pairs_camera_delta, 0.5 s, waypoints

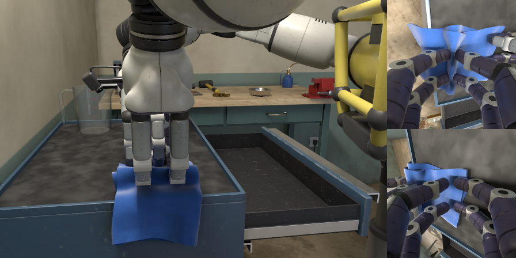R -107 60 777, 10 92 -38, -13 39 91, 8, tips 29 -16 234, 29 17 234, -29 16 235, -29 -17 234. L -64 75 652, -4 86 51, -15 -51 85, 3, tips 29 17 234, 29 -12 232, -29 -14 233, -29 15 233. Camera 1242, 0 -97 -24

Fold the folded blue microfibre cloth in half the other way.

R: position x=-15 y=-19 z=+84 rotation rx=+0.5 ry=+0.1 rz=-0.5 grip=+5 index index_x=+0 index_y=+5 index_z=+2 middle middle_x=+0 middle_y=+2 middle_z=+0 ring ring_x=+0 ring_y=+0 ring_z=+0 | L: position x=-14 y=-16 z=+84 rotation rx=-0.4 ry=+0.3 rz=+0.1 grip=-3 thumb thumb_x=+0 thumb_y=-28 thumb_z=-14 index index_x=+0 index_y=+36 index_z=-19 middle middle_x=+0 middle_y=+39 middle_z=-21 ring ring_x=+0 ring_y=-39 ring_z=-21
